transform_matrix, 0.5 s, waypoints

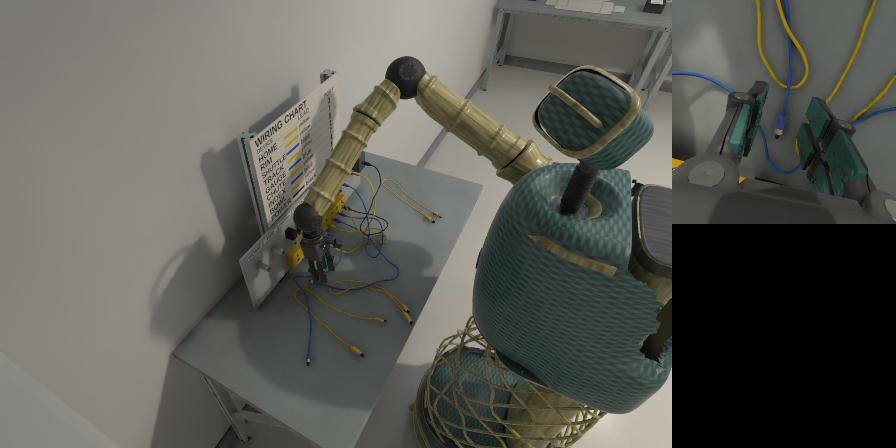R 644 112 78, -14 0 -99, -1 100 0, 42. Base. Camera 192 824 1109, 35 -63 -70, -90 -44 -5
matrix: -0.991 -0.013 -0.136 0.644 -0.013 1.000 0.001 0.112 0.136 0.003 -0.991 0.078; gripper: 0.042
base: 0.000 0.000 0.000

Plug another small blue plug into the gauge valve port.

matrix: -0.995 -0.005 -0.100 0.655 -0.005 1.000 0.003 0.110 0.100 0.004 -0.995 0.084
